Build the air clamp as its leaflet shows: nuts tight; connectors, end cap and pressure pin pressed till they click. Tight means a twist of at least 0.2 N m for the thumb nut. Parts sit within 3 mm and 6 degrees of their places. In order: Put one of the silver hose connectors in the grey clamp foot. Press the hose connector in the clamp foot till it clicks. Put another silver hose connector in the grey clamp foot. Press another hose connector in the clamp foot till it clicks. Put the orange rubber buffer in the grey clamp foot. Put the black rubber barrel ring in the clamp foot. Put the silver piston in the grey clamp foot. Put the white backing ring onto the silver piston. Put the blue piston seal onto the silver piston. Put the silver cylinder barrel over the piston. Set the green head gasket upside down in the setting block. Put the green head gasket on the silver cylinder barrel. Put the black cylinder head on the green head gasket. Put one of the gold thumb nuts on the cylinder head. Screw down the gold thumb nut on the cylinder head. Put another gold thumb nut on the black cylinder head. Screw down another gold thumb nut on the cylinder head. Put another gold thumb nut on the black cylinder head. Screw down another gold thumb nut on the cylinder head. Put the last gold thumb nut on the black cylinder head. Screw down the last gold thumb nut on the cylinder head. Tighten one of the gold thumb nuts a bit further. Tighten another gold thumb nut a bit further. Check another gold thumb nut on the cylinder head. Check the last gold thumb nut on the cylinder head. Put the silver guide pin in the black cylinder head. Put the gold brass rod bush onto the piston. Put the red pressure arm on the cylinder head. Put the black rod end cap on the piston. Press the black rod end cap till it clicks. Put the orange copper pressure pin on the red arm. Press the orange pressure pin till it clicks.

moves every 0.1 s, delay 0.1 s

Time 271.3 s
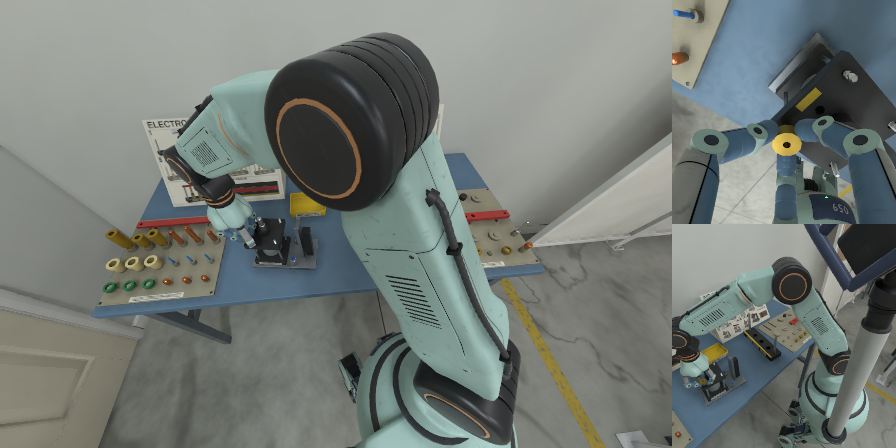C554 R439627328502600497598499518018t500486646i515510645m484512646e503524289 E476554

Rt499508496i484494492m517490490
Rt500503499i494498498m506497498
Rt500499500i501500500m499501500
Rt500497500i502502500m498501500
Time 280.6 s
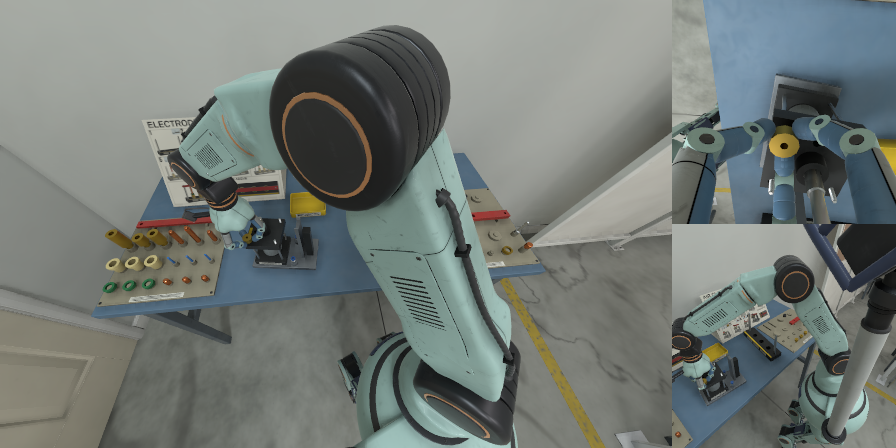C554 R440628328500600500549500587019t500483646i515508647m484510646e504523288 E476554

R500499499500551500500t500513493i481491489m517489490
R500500499500549500500t500515492i479489487m519488488
R500499499500543500500
R500499499500533500500t500514493
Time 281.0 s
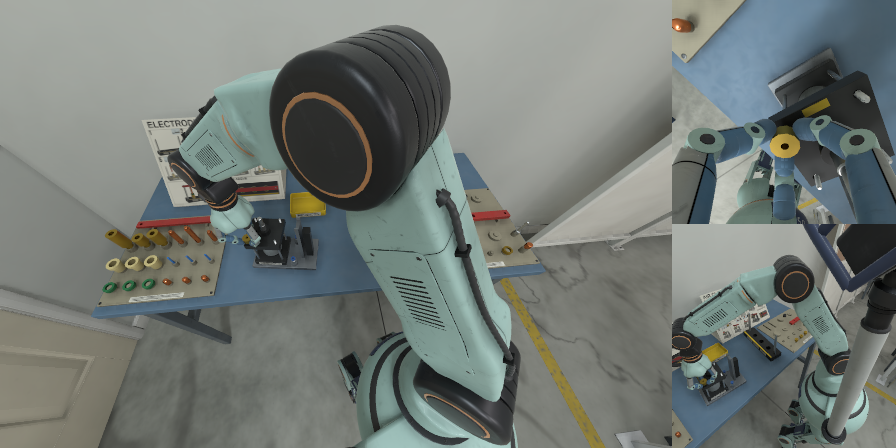C554 R440628328500600500592500540018t500484646i515509646m484510646e504523288 E476554

R500499499500521500500
R500499498500509500500
hold
hold
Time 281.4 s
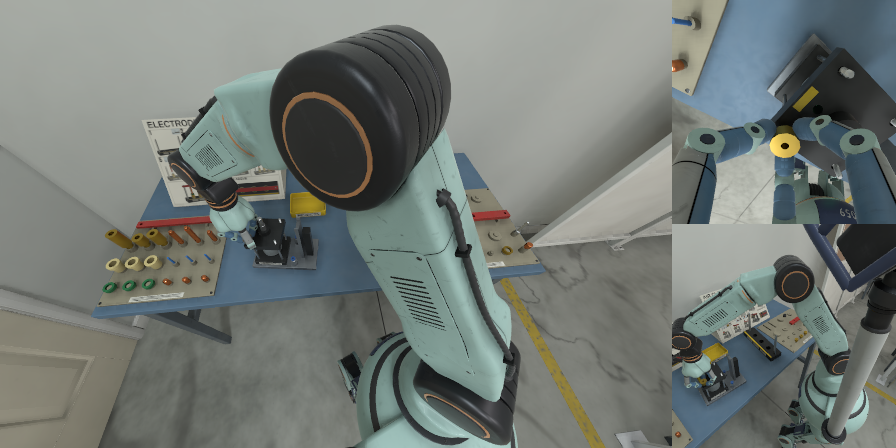C554 R440628328500600500599500514018t500484646i515509647m484510646e504523288 E476554

Rt500511495i484492491m514490492
Rt500504499i494497498m505497498
Rt500499500i501500500m499501500
Rt500497500i502501500m497502500
R500500499t500495499i503502499m496502499
Rt500493500i505504499m494503500
Ri505504499m496501500
